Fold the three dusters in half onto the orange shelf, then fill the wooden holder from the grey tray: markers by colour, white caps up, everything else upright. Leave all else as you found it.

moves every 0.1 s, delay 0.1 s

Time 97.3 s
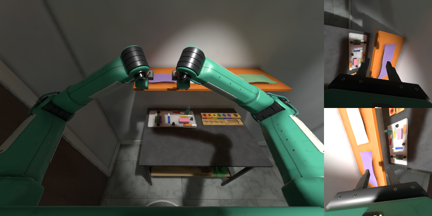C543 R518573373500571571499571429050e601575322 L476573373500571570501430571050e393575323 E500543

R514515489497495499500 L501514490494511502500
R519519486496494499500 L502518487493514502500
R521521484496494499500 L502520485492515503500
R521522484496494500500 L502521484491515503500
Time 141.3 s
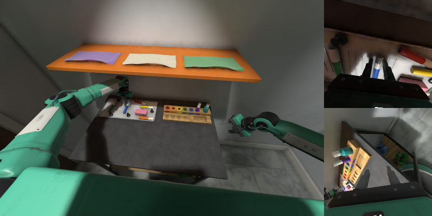C549 R591648337468587538555550433050e657578239 L425667399498598483600500490030e391588325 E506549

L499499499500500500500
L499499499500500500493
hold
hold
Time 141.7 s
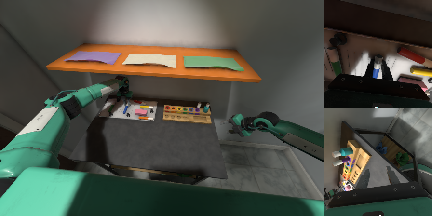C549 R591648337468587538555550433050e656578239 L425667399498599483600500490022e391588325 E506549

hold
L499499499500500500493
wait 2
L499499499500500500515
L499499499500500500504
hold
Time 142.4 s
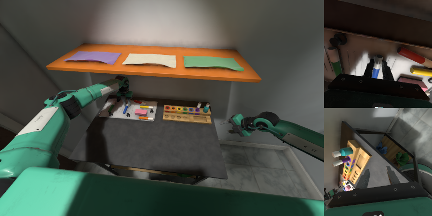C549 R591648337468587538555550433050e657578239 L425667399499599483600500490035e391588325 E506549

L499499499500500500493
hold
hold
hold
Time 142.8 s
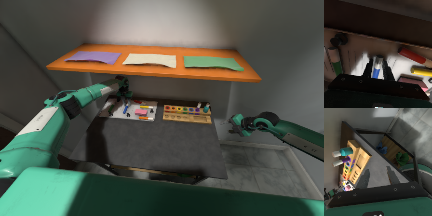C549 R591648337468587538555550433050e657578239 L425667399499599483600500490028e391588325 E506549

hold
L500498499
hold
L500498499500500500503
hold
L500499499500500500497
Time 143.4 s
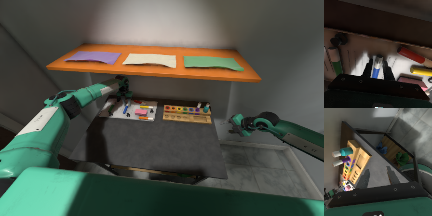C549 R591648337468587538555550433050e657578239 L425667399498598483599500490031e391588325 E506549

hold
L499499499
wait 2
L500499499500500500493
hold
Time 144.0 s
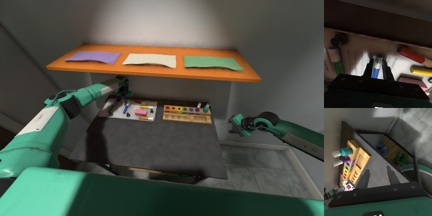C549 R591648337468587538555550433050e657578239 L425667399498598483599500490020e391588325 E506549

L500499499500500500493
hold
L499499499500500500493
hold
hold
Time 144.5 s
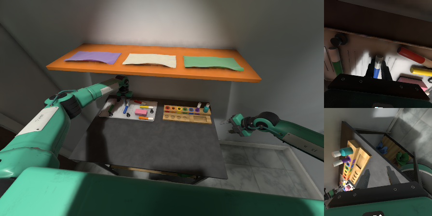C549 R591648337468587538555550433050e657578239 L425667399498598483600500490019e391588325 E506549

hold
L500495498
L500489498
L499482499
L500478499
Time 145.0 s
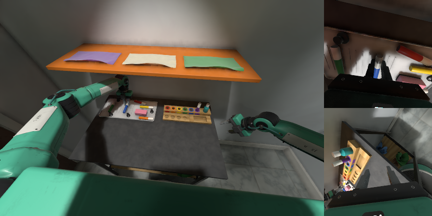C549 R591648337468587538555550433050e657578239 L425663399498598483600500490019e390586325 E506549

L502476498
L506476498501501499500
L514480498505505497500
L523485498509509495500
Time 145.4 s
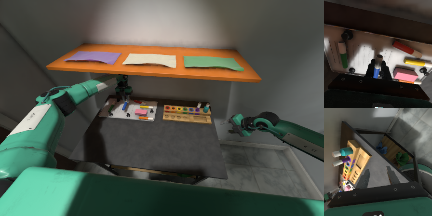C549 R591648337468587538555550433050e657578239 L428654399499599486599499487019e387582324 E506549

L529488497511511494500
L532489495512511494500
L533490495512511494500
L532489495512511494500
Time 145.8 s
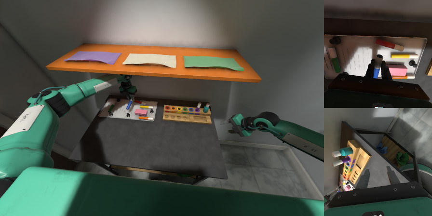C549 R591648337468587538555550433050e657578239 L441650398506600502596495471019e382582322 E506549

L532489496511512493500
L532490496511512493500
L532491496512511494500
L532490495512511494500
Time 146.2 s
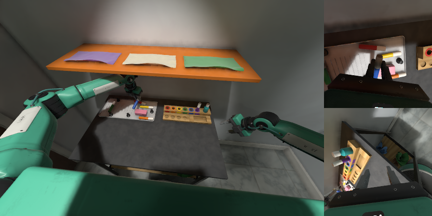C549 R591648337468587538555550433050e657578239 L454646396516597517589493454019e381583320 E506549

L532490495512512494500
L532490496511512494500
L534491495511511493500
L535491495511511493500e505504502
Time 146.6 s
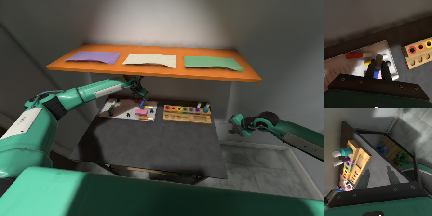C549 R591648337468587538555550433050e657578239 L468642395528592528579494439019e381585320 E506549

L535491495512511494500e505504502
L535490496512512494500e507505503
L535492494510512492500e506508501
L534492494509511490500
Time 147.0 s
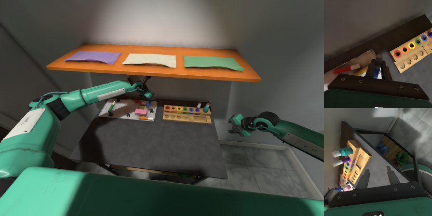C549 R591648337468587538555550433050e656578239 L483639393542583537568498426019e383587321 E506549

L533493494507511489500
L533494494505511488500
L532494494505511488500
L532495493505511488500
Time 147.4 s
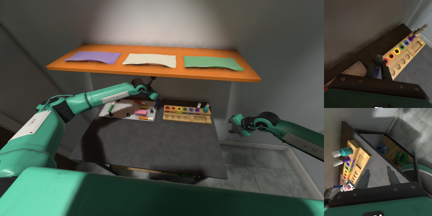C549 R591648337468587538555550433050e656578239 L497636391560572535555495416019e386592321 E506549

L532494493505512487500
L534495493504512487500
L534496493505511487500
L534497492505511487500
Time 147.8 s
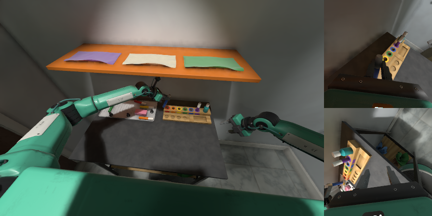C549 R591648337468587538555550433050e656578239 L512635389577557528539493408019e392598321 E506549

L533497493505511488500
L533496493505512488500
L533495493505512487500
L532496492505511487500
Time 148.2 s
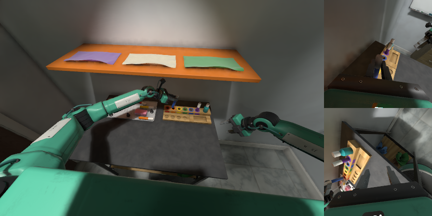C549 R591648337468587538555550433050e656578239 L526634386590541517521494403019e402609320 E506549

L532496492505511487500
L532497492505511488500
L531498493504511488500
L530499493504510489500
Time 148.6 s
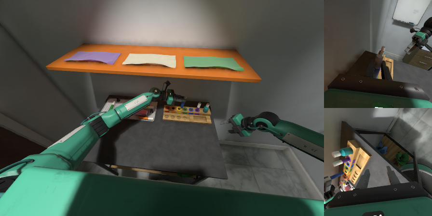C549 R591648337468587538555550433050e656578239 L539633384597524504505498400019e418620317 E506549

L524501495503507493500
L518504497
L513506499
L512507499
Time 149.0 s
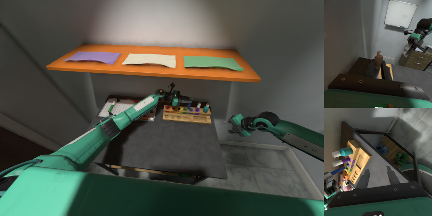C549 R591648337468587538555550433050e656578239 L548635383598518498498500400019e428623317 E506549

L510506499
L508504498
hold
hold
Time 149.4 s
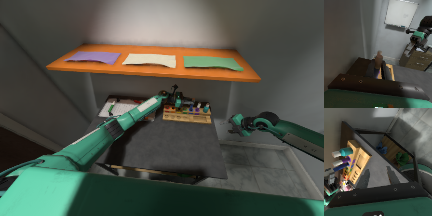C549 R591648337468587538555550433050e656578239 L552637382598518499499500400019e432623317 E506549

hold
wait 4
L499499499
L499501499
L500504499
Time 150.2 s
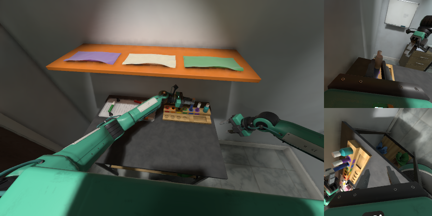C549 R591648337468587538555550433050e656578239 L552637383598518499499500400019e432623317 E506549

L500505499
L500504499
L499505499
L498505499
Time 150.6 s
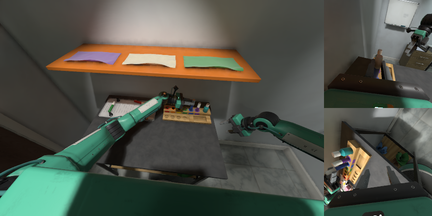C549 R591648337468587538555550433050e656578239 L552640382598518499498500400019e433624316 E506549

L498504499
L498504498
L498505498
L498505498
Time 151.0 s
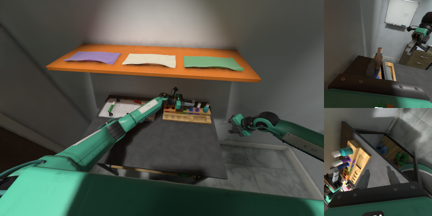C549 R591648337468587538555550433050e656578239 L552642382598518499499500400019e434625315 E506549

L498504499
L498504499500500500500
L498505499
L498505499
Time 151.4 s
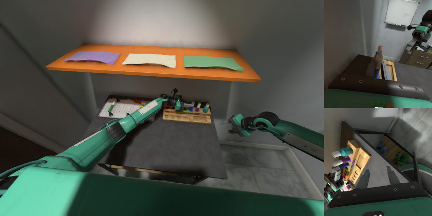C549 R591648337468587538555550433050e656578239 L552644382599517499499500400019e435626314 E506549

L498505499
L498505499
L498505499
L498504499
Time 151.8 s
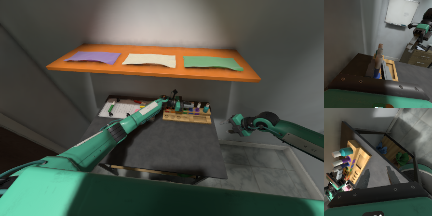C549 R591648337468587538555550433050e656578239 L552646382599517499499500400019e435626314 E506549

L499499499500500500500
hold
L499499499500500501500
hold
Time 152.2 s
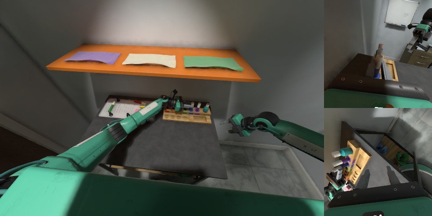C549 R591648337468587538555550433050e656578239 L552646382599517499499500400019e435626314 E506549

hold
L498499499
L498499499500500500514
hold
hold
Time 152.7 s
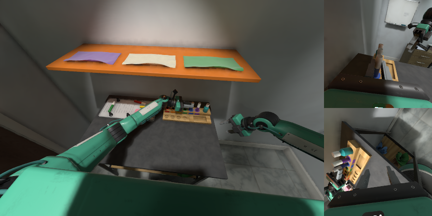C549 R591648337468587538555550433050e656578239 L552646382599517499499500400029e435626314 E506549

hold
hold
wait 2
L494498499
L488497500
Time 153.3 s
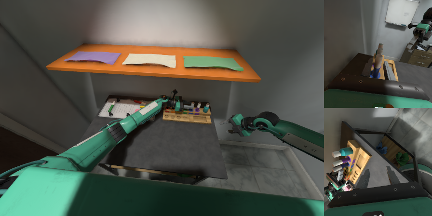C549 R591648337468587538555550433050e656578239 L552646382599517499499500400033e435626314 E506549

L481496500
L476495500
L473495501500499501500
L471496503499497503500
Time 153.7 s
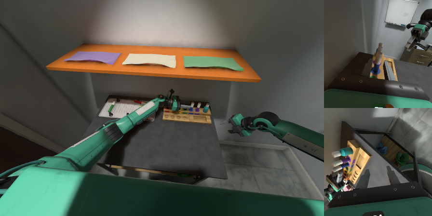C549 R591648337468587538555550433050e656578239 L544645382598517499499500400033e427627313 E506549

L466497505498494506500
L461499506496491510503
L458500507495489512500
L458501507496489512496
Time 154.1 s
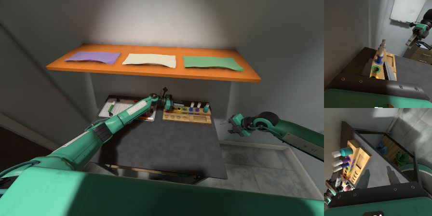C549 R591648337468587538555550433050e656578239 L529644385596528508509496401036e410622314 E506549

L458500507496489512500
L459500507495489512500
L459500507495488512500
L458501507496488512500
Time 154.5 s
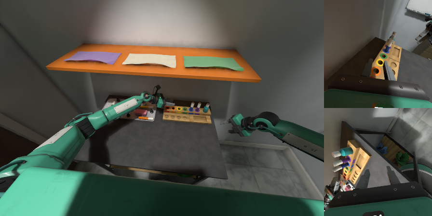C549 R591648337468587538555550433050e656578239 L513645388587545521526493404032e393610315 E506549

L457500507496489513500
L457500506495489513503
L458500506495488512500
L458500506495488512496
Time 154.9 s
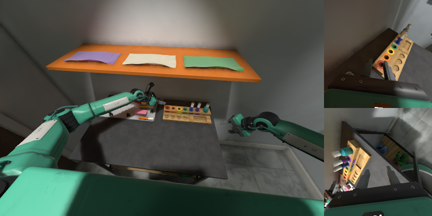C549 R591648337468587538555550433050e656578239 L495646391573561531543494410035e382599315 E506549

L458500505495489513500
L457500504495489513500
L457501505495489512500
L457501506495488512500
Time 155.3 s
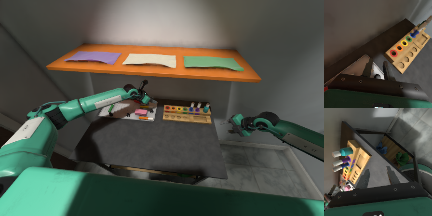C549 R591648337468587538555550433050e656578239 L478646393555575537559497419030e376592314 E506549

L457502506493488511500
L457502506491489509500e493486500
L458503505489489507500
L458503504488489507500
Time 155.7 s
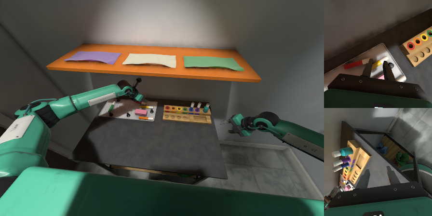C549 R591648337468587538555550433050e657578239 L460647396538586535571498430030e372586313 E506549

L458503503488488506500
L458503503489488506500
L458503503489488506500
L459503503488489506500
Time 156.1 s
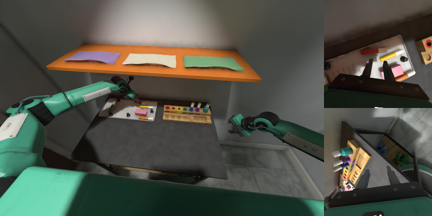C549 R591648337468587538555550433050e657578239 L443649398525593526583494444030e370584312 E506549

L458503504488489506500
L458503504488489507500
L458502504488488507500
L459502503489488507500
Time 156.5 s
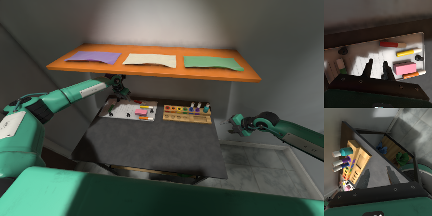C549 R591648337468587538555550433050e657578239 L425650400513598512591493459030e371582314 E506549

L459502503489488506500
L460501503488489506500
L459501503488489506500
L460503502489489506500
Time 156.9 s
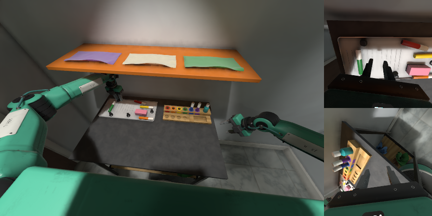C549 R591648337468587538555550433050e657578239 L409651401504600496597495476030e375580317 E506549

L465506502490490506500
L473508502492492505500
L486509501
L495509499
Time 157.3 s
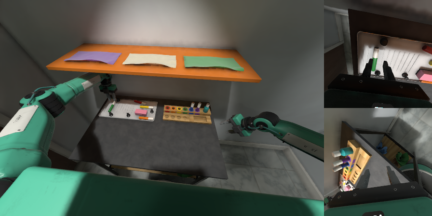C549 R591648337468587538555550433050e657578239 L395654403499599483599499490030e382581322 E506549

L500506498
hold
hold
hold
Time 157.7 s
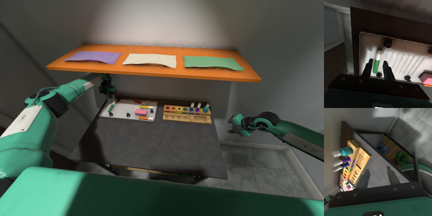C549 R591648337468587538555550433050e657578239 L395657402498599483599500490030e382582322 E506549

hold
hold
L501499499
hold
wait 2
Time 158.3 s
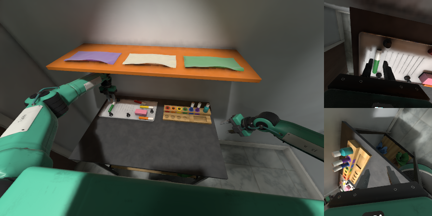C549 R591648337468587538555550433050e657578239 L395657402498599483599500490030e382582322 E506549

L500502499
L500506499500500500503
L500510499
L499513499
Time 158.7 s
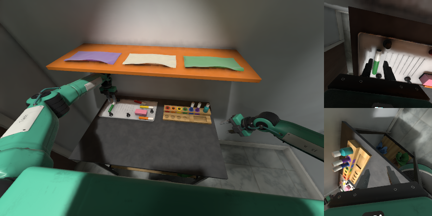C549 R591648337468587538555550433050e657578239 L395659403498599483599500490033e383583322 E506549

L498515498500500500496
L498514498
L499511499
L500508499
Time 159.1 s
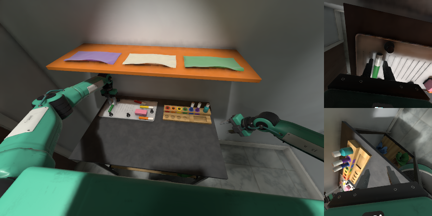C549 R591648337468587538555550433050e657578239 L395665402498598483599500490029e385586322 E506549

L500504498
hold
hold
hold
L500499499500500500493
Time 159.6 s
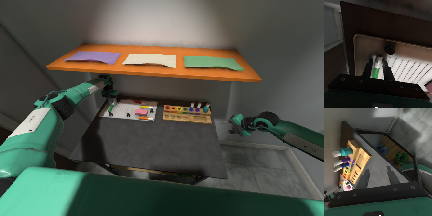C549 R591648337468587538555550433050e657578239 L395667402498598483599500490029e385586322 E506549

hold
L500499499500500500493
hold
L500499499500500500493
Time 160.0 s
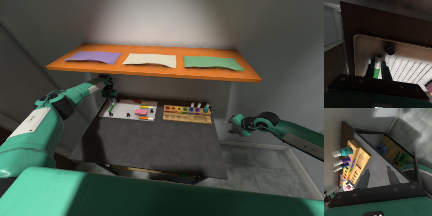C549 R591648337468587538555550433050e657578239 L395667402498598483599500490019e386586322 E506549

hold
L500499499500500500493
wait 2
L499494499
L499488499
L500482499
